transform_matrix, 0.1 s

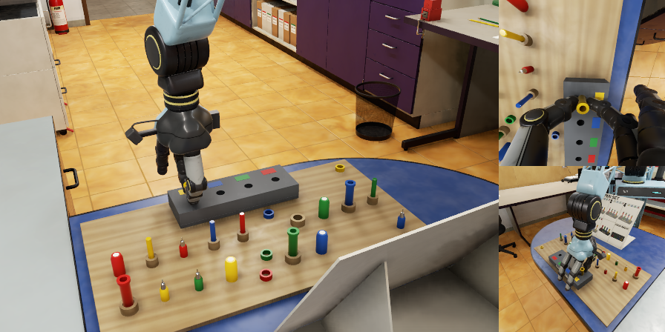R 758 -250 72, 4 -3 -100, 79 -62 5, 10, tips 0 -17 175, 30 99 175, 0 16 177, -30 95 177. Camera 254 378 566, 44 -75 -49, -87 -49 -3
matrix: 0.617 0.786 0.039 0.758 0.787 -0.616 -0.029 -0.250 0.002 0.049 -0.999 0.072; gripper: 0.010; thumb: 0.000 -0.017 0.175; index: 0.030 0.099 0.175; middle: 0.000 0.016 0.177; ring: -0.030 0.095 0.177

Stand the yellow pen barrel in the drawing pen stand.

matrix: 0.617 0.786 0.040 0.758 0.787 -0.616 -0.029 -0.250 0.002 0.049 -0.999 0.070; gripper: 0.000; thumb: 0.000 -0.007 0.172; middle: 0.000 -0.001 0.170; ring: -0.030 0.095 0.176
